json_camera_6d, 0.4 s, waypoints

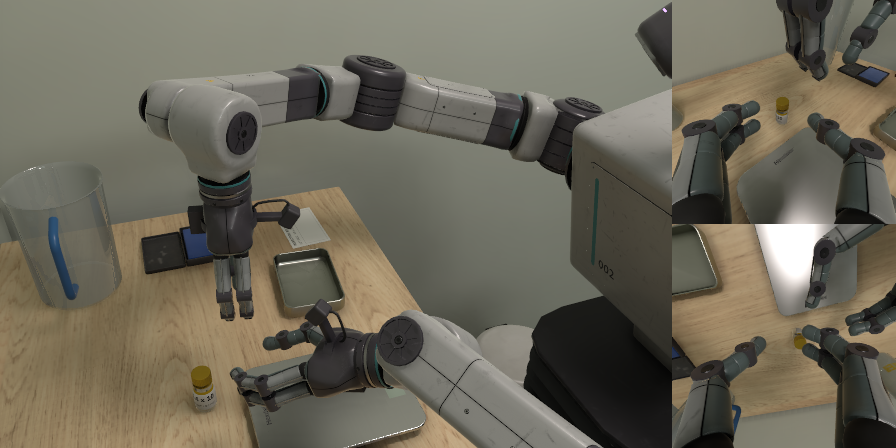R -125 90 791, 1 83 55, 11 55 -83, 40, tips 0 -29 146, 12 28 147, -12 28 147. L -93 169 759, -86 12 50, 38 -49 78, 52, tips 0 35 145, 12 -34 146, -12 -35 147. Camera 676, 0 -83 -55
{"right": {"position": [-0.125, 0.090, 0.791], "rotation": [0.993, -0.068, 0.092, 0.114, 0.546, -0.830], "gripper": 0.040, "thumb": [0.000, -0.029, 0.146], "index": [0.012, 0.028, 0.147], "middle": [-0.012, 0.028, 0.147]}, "left": {"position": [-0.093, 0.169, 0.759], "rotation": [-0.341, -0.862, -0.374, 0.382, -0.491, 0.783], "gripper": 0.052, "thumb": [0.000, 0.035, 0.145], "index": [0.012, -0.034, 0.146], "middle": [-0.012, -0.035, 0.147]}}

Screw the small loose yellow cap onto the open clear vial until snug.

{"right": {"position": [-0.123, 0.089, 0.790], "rotation": [0.993, -0.068, 0.092, 0.115, 0.546, -0.830], "gripper": 0.040, "thumb": [0.000, -0.029, 0.146], "index": [0.012, 0.028, 0.146], "middle": [-0.012, 0.028, 0.147]}, "left": {"position": [-0.092, 0.167, 0.758], "rotation": [-0.340, -0.863, -0.374, 0.382, -0.490, 0.783], "gripper": 0.053, "thumb": [0.000, 0.035, 0.145], "index": [0.012, -0.035, 0.146], "middle": [-0.012, -0.035, 0.147]}}
